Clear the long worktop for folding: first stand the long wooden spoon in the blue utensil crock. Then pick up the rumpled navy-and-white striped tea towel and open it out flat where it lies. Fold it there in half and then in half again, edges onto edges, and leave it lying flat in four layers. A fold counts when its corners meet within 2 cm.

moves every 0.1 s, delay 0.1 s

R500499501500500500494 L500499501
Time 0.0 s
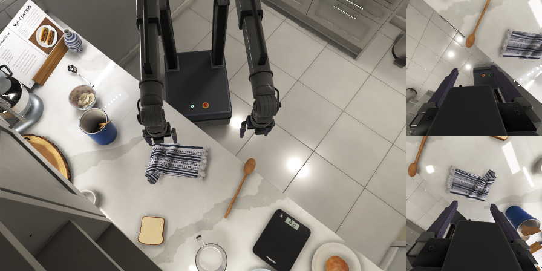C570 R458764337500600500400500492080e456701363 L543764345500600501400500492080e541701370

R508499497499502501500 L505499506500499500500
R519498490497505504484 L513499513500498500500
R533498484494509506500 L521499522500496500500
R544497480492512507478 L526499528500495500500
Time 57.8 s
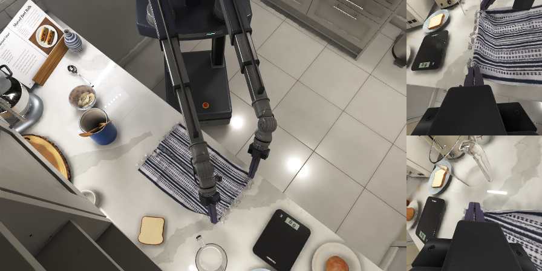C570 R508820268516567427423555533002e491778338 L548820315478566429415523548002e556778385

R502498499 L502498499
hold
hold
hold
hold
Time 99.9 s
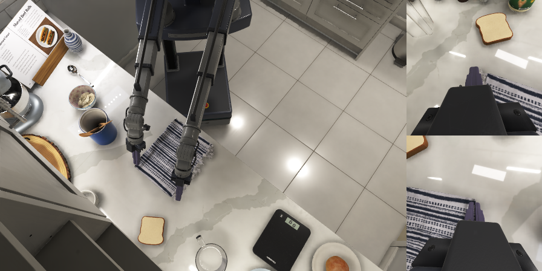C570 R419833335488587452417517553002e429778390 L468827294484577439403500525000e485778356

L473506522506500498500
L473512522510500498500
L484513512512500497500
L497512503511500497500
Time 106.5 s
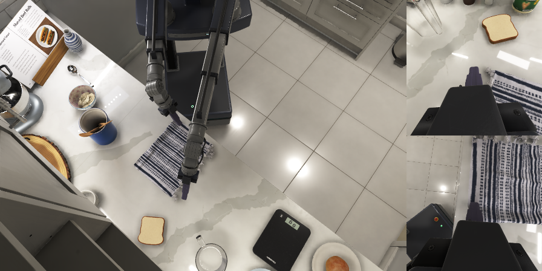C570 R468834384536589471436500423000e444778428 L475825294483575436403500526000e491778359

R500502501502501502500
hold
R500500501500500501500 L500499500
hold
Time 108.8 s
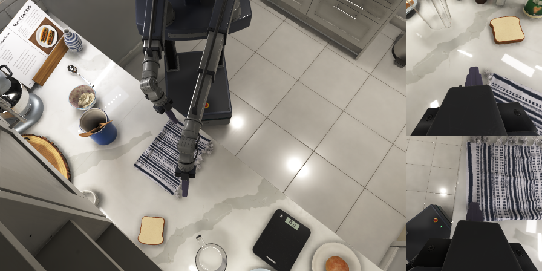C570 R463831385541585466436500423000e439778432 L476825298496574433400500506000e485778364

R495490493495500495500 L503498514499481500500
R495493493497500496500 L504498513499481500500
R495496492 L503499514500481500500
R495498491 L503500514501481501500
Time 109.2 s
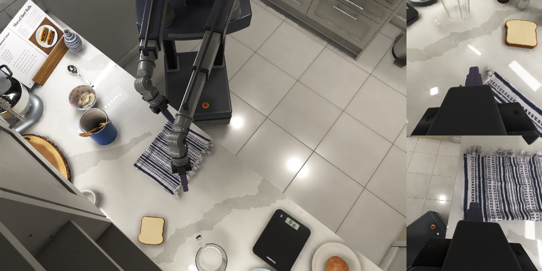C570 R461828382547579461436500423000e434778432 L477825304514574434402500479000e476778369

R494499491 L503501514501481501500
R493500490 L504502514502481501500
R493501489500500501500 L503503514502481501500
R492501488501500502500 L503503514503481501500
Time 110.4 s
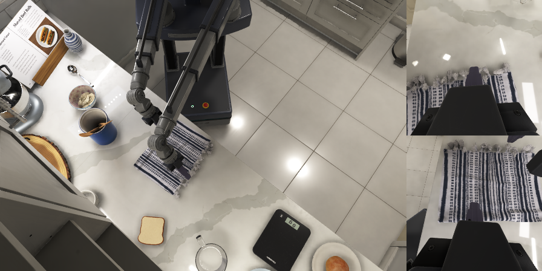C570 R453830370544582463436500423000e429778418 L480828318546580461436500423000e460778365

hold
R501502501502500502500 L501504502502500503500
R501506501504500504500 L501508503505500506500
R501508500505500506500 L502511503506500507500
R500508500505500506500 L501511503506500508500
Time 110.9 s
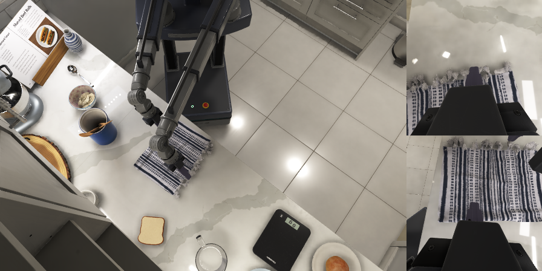C570 R453831370542584466436500423000e430778417 L480830318543583464436500423000e462778364

R500506501504500505500 L502509503506500507500
R500504501503500504500 L502506503505500506500
R501503501503500504500 L500504503504500504500
R501502501 L500502502502500503500
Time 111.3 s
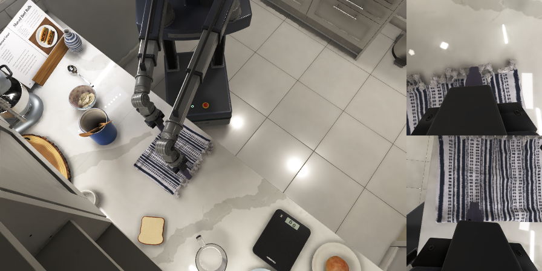C570 R453834370535589471436500423000e433778414 L480834319534589471436500423000e467778361

L501500501501500502500
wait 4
R501499499
hold
hold
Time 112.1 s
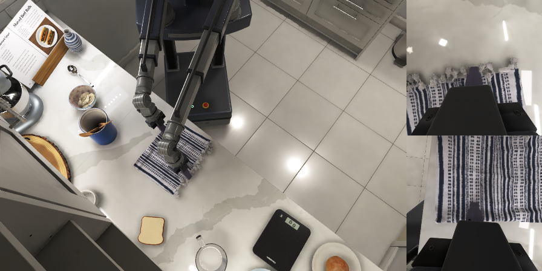C570 R453835370534590472436500423000e434778413 L480835320532591473436499423000e469778360

R501500500
hold
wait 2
R500500500500500501500
hold
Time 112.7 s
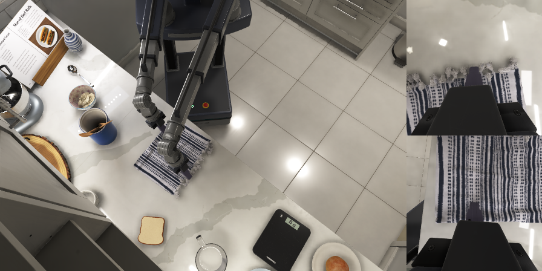C570 R454835370533590472436500423000e435778413 L480835320532591473436499423000e468778360

hold
R499499501
R498499502
R496499503
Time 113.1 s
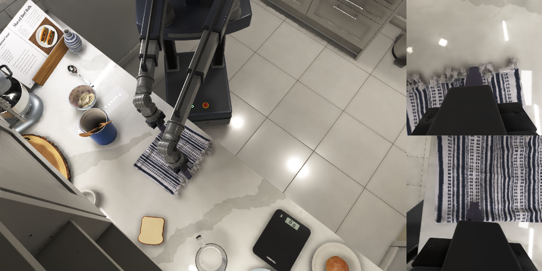C570 R453835370533590472436499423000e435778413 L480835320532591473436499423000e469778360

R495499503
R496499503
R498499502
R499499501
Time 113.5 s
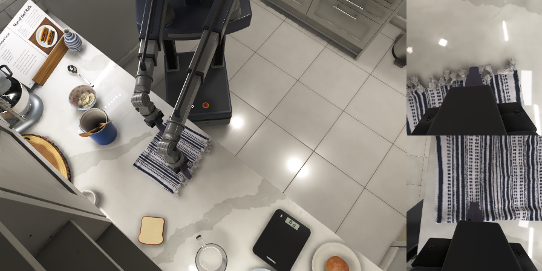C570 R451835372533590472436499423000e433778414 L480835320532591473436499423000e469778360

hold
hold
R499500501
R497500502
R496500504501500500500
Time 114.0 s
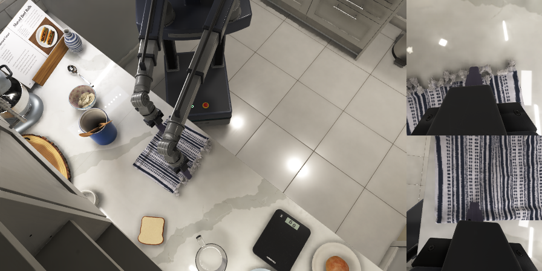C570 R451835372533590472436499423000e433778414 L480835320532591473436499423000e468778360

R496499504
R496499503
R497500503
hold
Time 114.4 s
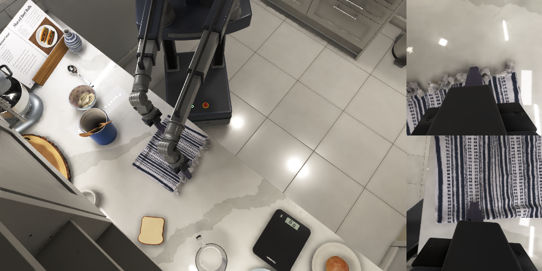C570 R449835373533590473436500423000e431778415 L480835320532591473436500423000e469778360

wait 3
R500499501
R499499503
R497500505
R497500506
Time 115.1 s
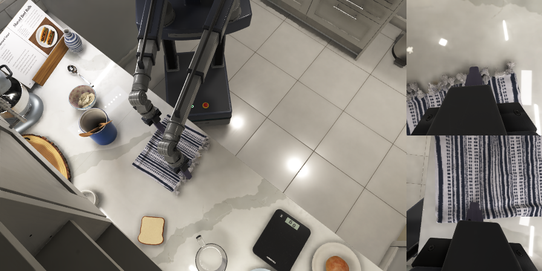C570 R449835374533590473436500423000e431778416 L480835320532591473436500423000e469778360

R498500505
R498499503
R499500502
hold
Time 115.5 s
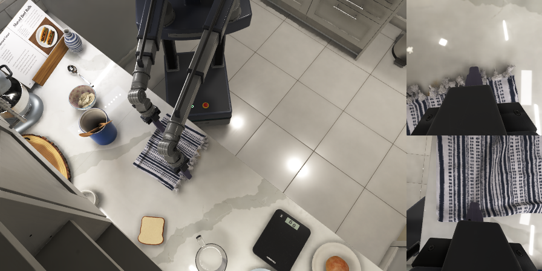C570 R447835376533591473436500423000e430778418 L480835320532591473436500423000e469778360

hold
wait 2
R502499497
R504499494
R506500492
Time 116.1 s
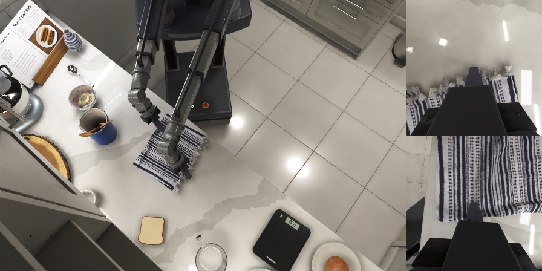C570 R447835376533591473436500423000e430778418 L480835320532591473436500423000e469778360

R507500492
R508499493
R507499495
R504499497
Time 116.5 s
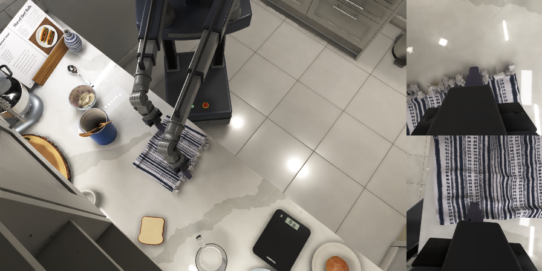C570 R450835373533591473436500423000e432778415 L480835320532591473436500423000e469778360

hold
hold
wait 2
R499500502
R497499504499500500514 L501499500500500499514
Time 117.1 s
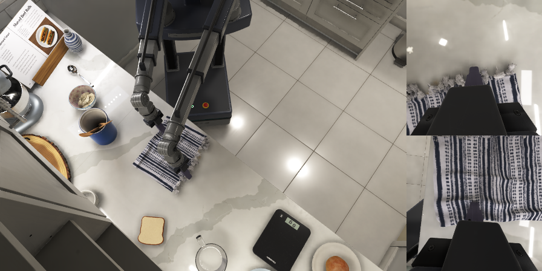C570 R451835372533591473436500423000e433778414 L480835320532591473436500423000e469778360

R494496503497500497507 L501496501498499497507
R491492501495500494520 L501492503495499494520
R489487497493499491500 L501485507492499490500
R488483493491497489540 L500481513490497488540
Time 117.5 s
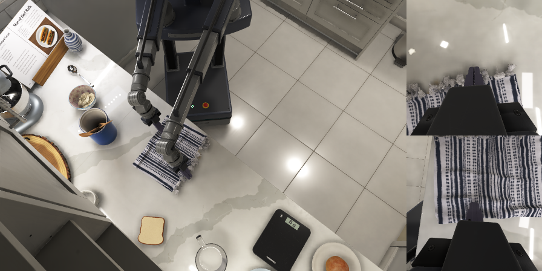C570 R448834373537588470436500423001e429778417 L480834320536589471437500423006e467778362

R484485486493495491540 L500484526492495491536
R480489482496494495540 L499489537495494494540
R483494483498495498540 L500493535498495497500
R488497488499496499532 L500497526499496499500
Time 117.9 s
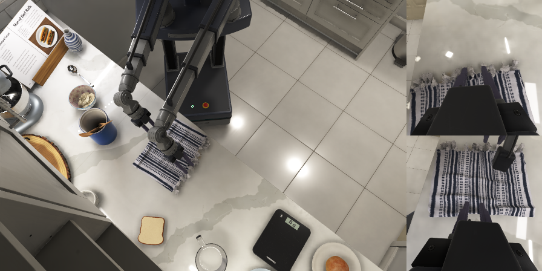C570 R441828367549579465441500419028e417778414 L480828330549579464441500419038e460778376

R494498494 L501499513
hold
L500499501
hold
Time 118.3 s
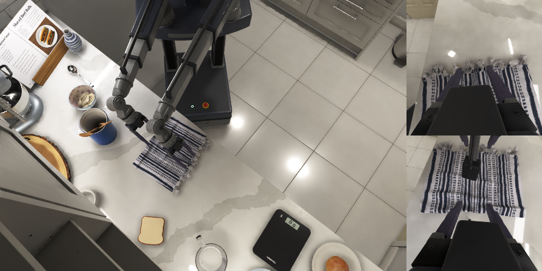C570 R438828364551579466444500417060e412778410 L480828337551579465444499417060e459778382

hold
R501499501
L501499500
R501499502
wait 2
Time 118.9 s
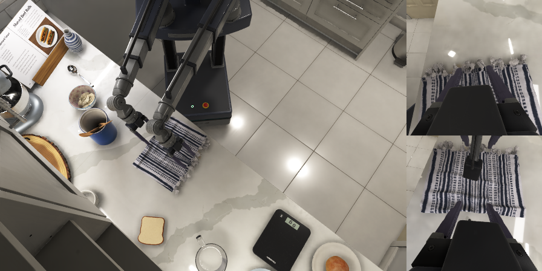C570 R438828364551579466444500417060e413778410 L480828337551579465444499417060e459778381

hold
R502504500502500503500 L500504501503500503500
R502509499504500507500 L499509502505500506500
R503511499505500509500 L499512502506500508500
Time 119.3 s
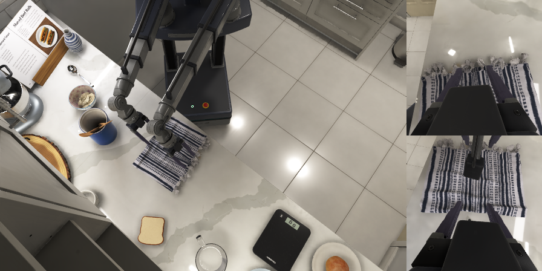C570 R438829364549581467444500417060e413778410 L480829337549581467444500417060e459778381

R503511499506500509500 L498511502505500509500
R503509500506500508500 L498509502505500508500
R502507499504500506500 L498507502504500507500
R501504500503500504500 L499505501503500505500
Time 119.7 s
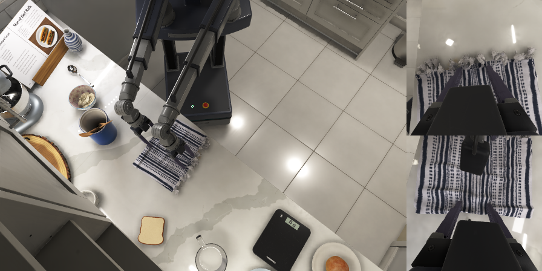C570 R439834364539589474444500417060e419778405 L479834338539588474444500417060e463778378

R500502500502500503500 L500503501502500503500
hold
R501500501
L500500500500500501500
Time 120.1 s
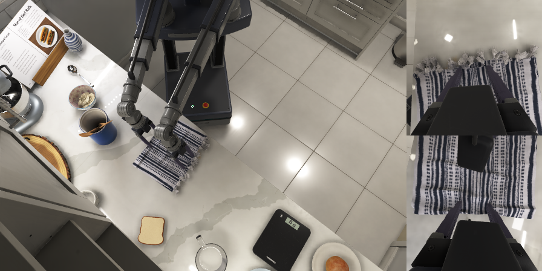C570 R439835364535590476444500417060e421778403 L478835338536590476444500417060e465778376

hold
hold
hold
R501500500501500501500
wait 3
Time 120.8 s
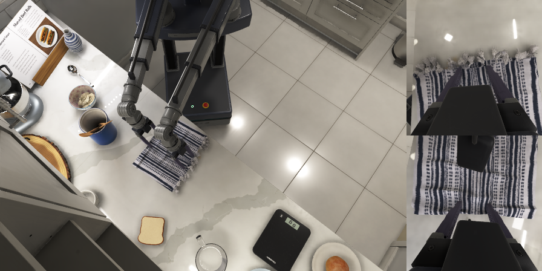C570 R439835364535591477444500417060e422778403 L478835338535591476444500417060e466778376

L500501500
L500501500500500501500
hold
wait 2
R501501500
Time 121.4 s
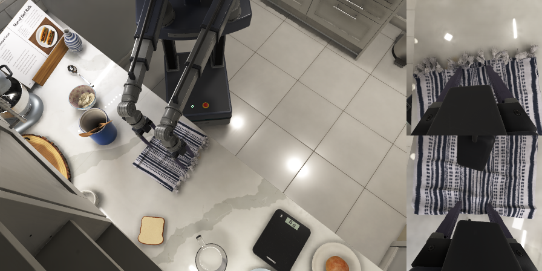C570 R439835364535591477444500417060e422778403 L478835338535591477444500417060e466778376

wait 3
L500501500500499501500
R501501500500500501490 L500501500501499501490
R501501500500499501490 L500501500501500500490
R501501500501499501490 L500501500500500501490
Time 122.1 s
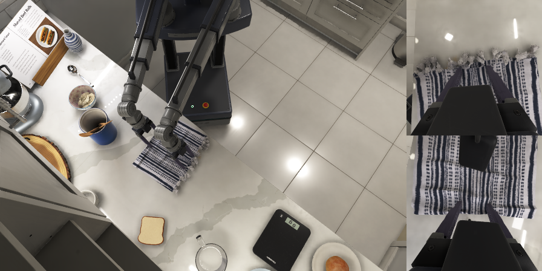C570 R439835364535591476444500417060e422778403 L478835338535591477445501417060e466778375

hold
R500500499500500501490 L500501499500500500490
R500500499500500500490 L499501498500500500490
R500501498500500501490 L499501498500500501490
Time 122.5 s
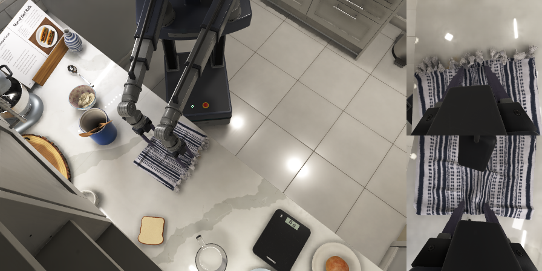C570 R439835364535591477444500417042e422778403 L479835338535591477444501417050e466778375

R501501499500500501490 L500501499500500501490
R501501499500500500490
R500501498500500500490 L500501498500500500490
R500501498500500500490 L499501498500500500490
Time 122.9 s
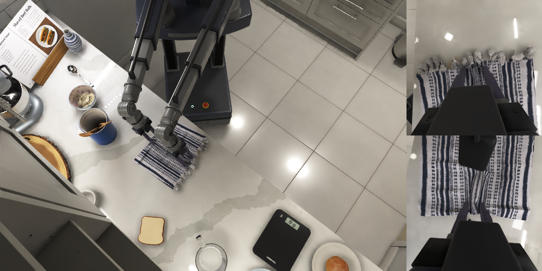C570 R439835364535591477444500417022e422778403 L479835338535591477444501417037e466778376

R500501499500500501490 L500501498500500500490
R501501499500500501492 L500501499500500501490
R501501499500500500494 L500501499500500501490
L500501499500500500490
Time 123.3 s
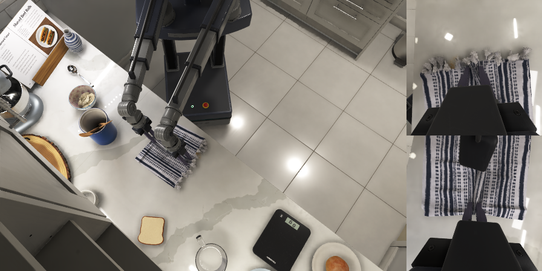C570 R439835364534591476444499417006e422778403 L478835338535591477444500417017e466778375

L500501498500500500493
L500501499500500501494
hold
R501501499
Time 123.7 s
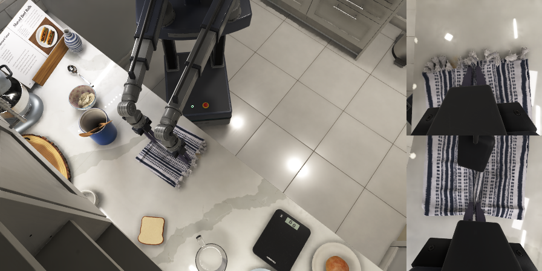C570 R439835364535591476444499417005e422778403 L478835338535591477444500417008e466778376

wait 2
R501497499497500498500 L500497498497500498500
R501493499493501496500 L500492498492501496500
R501487499488502495500 L499486498487502496500
R500481499485503495500 L499481499484503497500
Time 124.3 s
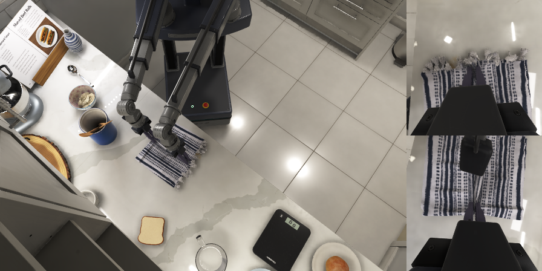C570 R439834363538587470443496418005e420778409 L478834337538587470444496418008e464778381

R499479499484503495500 L499479499482505498500
R500480498484503497500 L499479498482505499500
R499480496484504499500 L498480496482505502500
R498480495485505500500 L497480494483506504500
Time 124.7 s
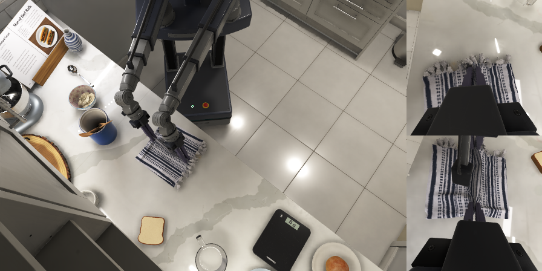C570 R439827363541577451440483422005e419778418 L478827337538577449439480423008e464778392

R497480492485505501500 L496480492483507506500
R497480490486505502500 L495480489484507508500
R496481488486505503500 L494481486486507509500
R495481486487506504500 L493481485487508510500
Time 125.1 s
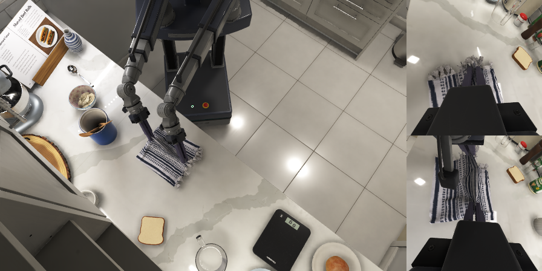C570 R438819359536565433435466432004e421778426 L476819333526565429435457437008e469778401

R494481485487506504500 L492481484487509511500
R494481486488506505500 L493481484488509512500
R494481486488506506500 L492482484490509513500
R494482486489506506500 L491482484491509513500
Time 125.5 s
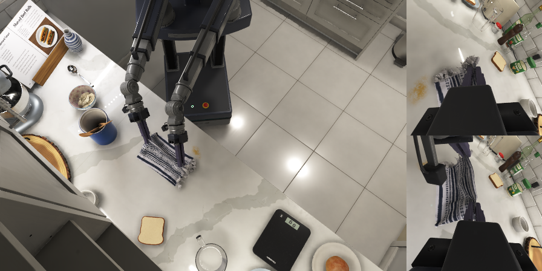C570 R435811352524552418432449447004e425778428 L472811325505552415438434457008e479778402

R492482485490507506500 L491481483492510514500
R492482485490507506500 L491481483493510514500
R492482485490507507500 L490482482494510514500
R491482484491507507500 L489482481495510514500
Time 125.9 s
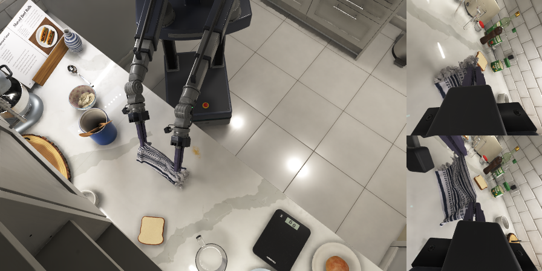C570 R432805346514542410433437460004e427778427 L468805319486542410447420471008e485778399

R490482483491507507500 L489483479496510514500
R490483483492507507500 L489483480497510514500
R491486486494506506500 L491485483498509512500
R493489489495504504500 L492488487498507509500
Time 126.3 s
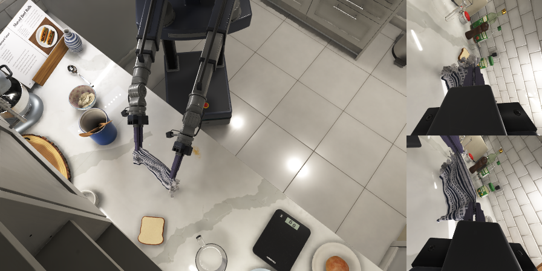C570 R428798339500531405437426475004e430778424 L463798310465532412461409483004e491778390

R496493495497502502500 L495492493499504505500
R499497499499501501500 L498496498
hold
hold
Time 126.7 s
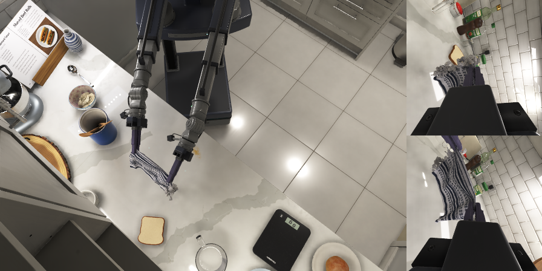C570 R426795336495527404439423481004e431778421 L461795306457527414468406487004e494778384

hold
hold
hold
L500499501
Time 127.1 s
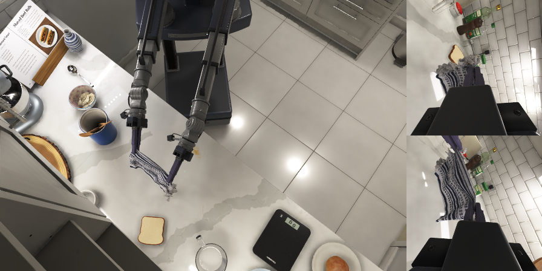C570 R426795336495527404439423481004e431778421 L461795306457527414468406487004e494778384

hold
L500499501
hold
hold
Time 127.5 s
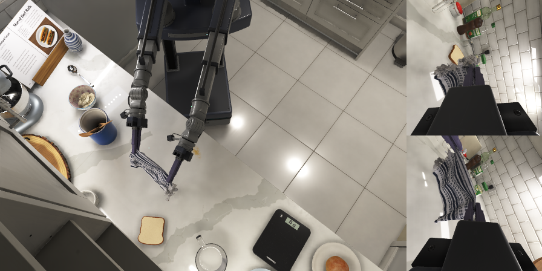C570 R426795336495527404439423481004e431778421 L461795306457527414468406487004e493778385

hold
hold
hold
hold
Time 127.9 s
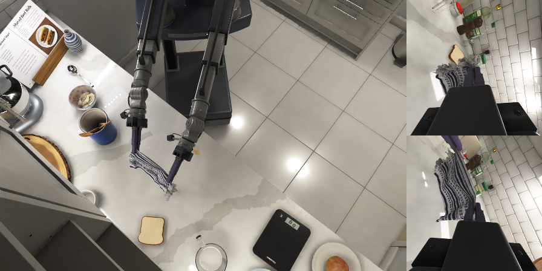C570 R426795336495527404439423481004e431778421 L461795306457527414468406487004e493778385

hold
hold
hold
hold
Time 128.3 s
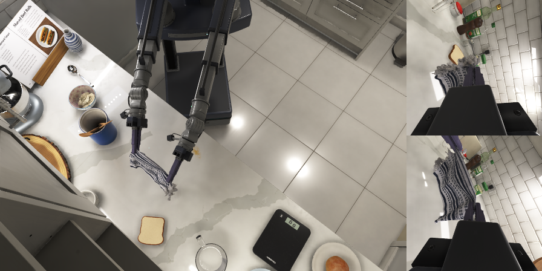C570 R426795336495527404439423481004e431778421 L461795306457527414468406487004e493778385

R507505508503502502500 L506505508504502500500
R514513516507503504500 L514513516508503500500
R522520526511503504500 L522520525511502498500
R526525531513503502500 L526525531512502496500
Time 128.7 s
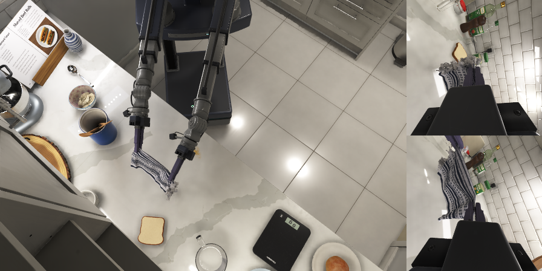C570 R430799340492534406441422477004e438778425 L465799310455533417467408481004e499778388

R528527535514502500500 L529527535513501494500
R529527535515501499500 L529528535513500493500
R529529535516500498500 L529529535514500492500
R527530533517499498500 L527530533515500492500
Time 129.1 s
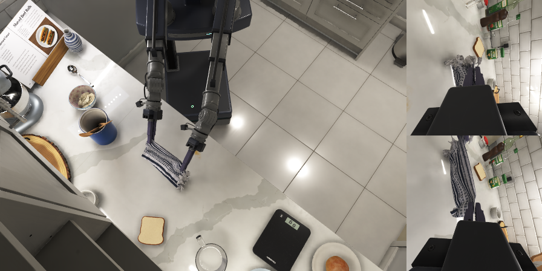C570 R440809353489550414441427465004e446778432 L475809323457550424461415466004e506778395

R525529530517499498500 L525529529515500492500
R523528527518500498500 L523528526515500491500
R520527524518500498500 L520527524516500491500
R517524520517500498500 L517525520515500491500
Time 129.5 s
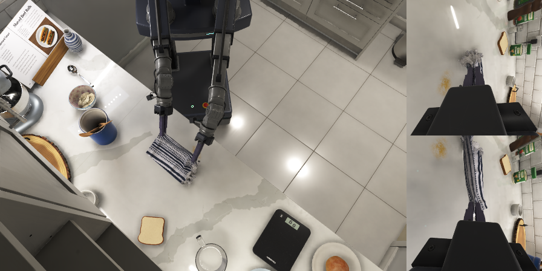C570 R451822366491570429439439449004e453778436 L486822336464569437451429449004e511778400

R513520516515500498500 L513520515513500492500
R510515512512500498500 L509515512511500494500
R506510508509500499500 L506510509508500496500
R505506505506500499500 L504506506505500497500
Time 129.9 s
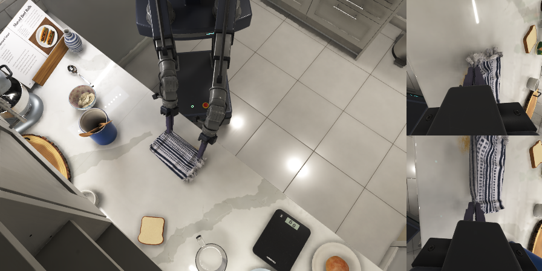C570 R456831373493583445438453437004e457778432 L492831343472583452444446437004e512778398

R503503503 L503503503503500498500
hold
R500500500501500500500
R500499500
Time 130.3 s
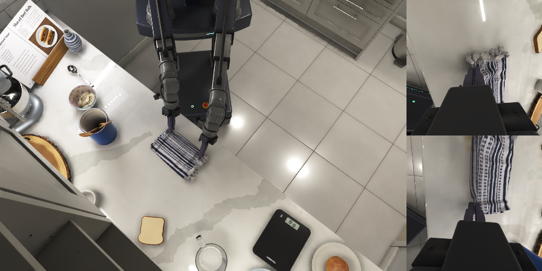C570 R458832375493586450437457435004e458778431 L493832345475586456443451435004e512778397

hold
hold
hold
R500498501499500500520 L500499500500500500520
hold
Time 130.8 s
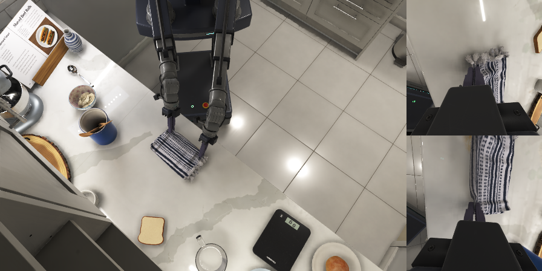C570 R458833374493587451437458434004e458778430 L493832345475586456443451435004e512778397

hold
L500499501
hold
hold
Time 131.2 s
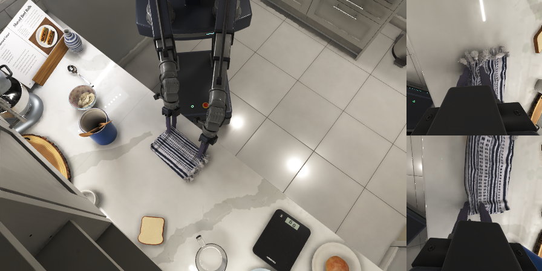C570 R458832375493586450437457435024e458778431 L493832345475587457443451435024e511778397

R502498503499499498488 L501497502499500501489
R505495507496498495500 L504494506496500502500
R507491511493498492500 L507491510494500503500
R508488512491497489514 L509488511492500504515
R508487509492496486511 L509486510491500505510
